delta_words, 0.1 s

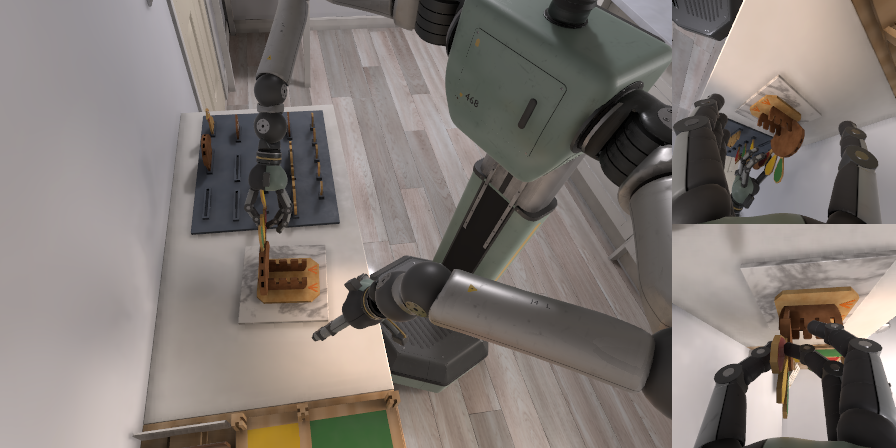R -141 818 585, -6 77 -64, 100 8 0, 1, tips 0 -13 145, 23 35 147, 0 6 143, -23 34 147. L 49 770 338, -31 91 29, -69 0 -72, 126, tips 0 76 145, 23 -74 147, 0 -74 147, -23 -74 147. Base. Camera 954, 3 81 58, 100 -4 0

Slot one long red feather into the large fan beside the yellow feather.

R down 2 near 4 close 1t500507498i500500500m500492496r500500500 L right 0 B500500500
